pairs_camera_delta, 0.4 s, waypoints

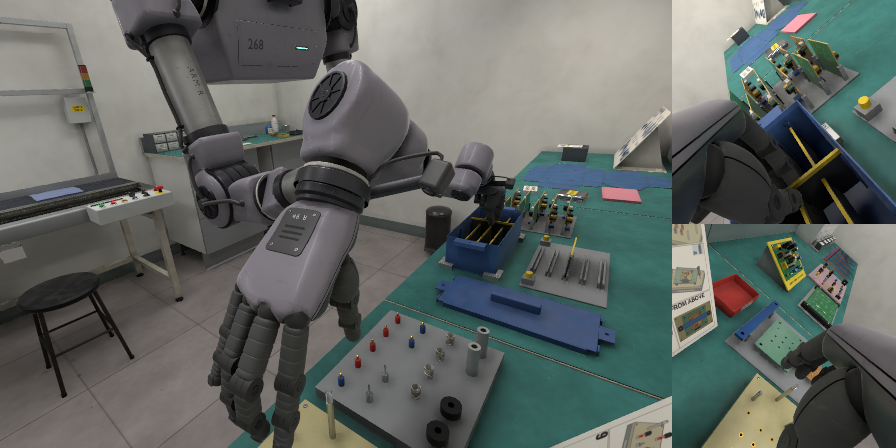R -15 123 279, 6 93 36, -53 34 -78, 96, tips 15 -12 123, 26 105 124, 5 106 125, -16 106 122, -40 102 103. L 431 -11 921, 14 89 43, -68 40 -62, 0, tips 16 -39 124, 21 -55 125, 5 -53 125, -12 -43 56, -28 -40 51. Base. Camera 427, -6 -93 -36

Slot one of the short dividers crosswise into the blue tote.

R: position x=+0 y=+0 z=+0 thumb thumb_x=+0 thumb_y=+0 thumb_z=+0 index index_x=+0 index_y=+0 index_z=+0 middle middle_x=+0 middle_y=+0 middle_z=+0 ring ring_x=+0 ring_y=+0 ring_z=+0 little little_x=+0 little_y=+0 little_z=+0 | L: position x=+0 y=+0 z=+0 grip=+5 thumb thumb_x=+0 thumb_y=+3 thumb_z=-1 index index_x=+0 index_y=-3 index_z=+0 middle middle_x=+0 middle_y=-3 middle_z=+0 ring ring_x=+0 ring_y=+0 ring_z=+0 little little_x=+0 little_y=+0 little_z=+0
